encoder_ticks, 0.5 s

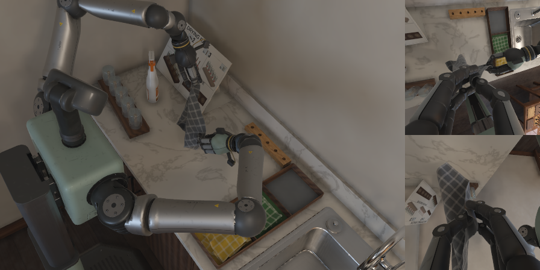R joints 112 48 -117 104 -26 47 -20, 503 -52 1165, -21 79 -58, -97 -23 5, 0, tips 0 -8 146, 23 -3 145, 0 10 148, -23 -1 145. L joints 150 27 -120 98 -58 46 -115, 535 73 1353, 19 -29 -94, -29 -93 23, 0, tips 0 5 146, 23 1 146, 0 -11 149, -23 1 146. Torso joints 810. Base. Camera -126 -766 2320, 42 49 -76, 81 -59 8
3326,2592,713,3235,1749,2587,1817,0,0,-8,146,23,-3,145,0,10,148,-23,-1,145,3751,2350,686,3159,1386,2575,739,0,0,5,146,23,1,146,0,-11,149,-23,1,146,810,0,0,2048

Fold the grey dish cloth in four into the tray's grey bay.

3405,2567,693,3229,1660,2580,1827,0,0,1,141,23,-3,145,0,0,145,-23,-1,145,3749,2314,691,3147,1310,2546,912,0,0,-1,143,23,2,146,0,-2,146,-23,2,146,810,0,0,2048
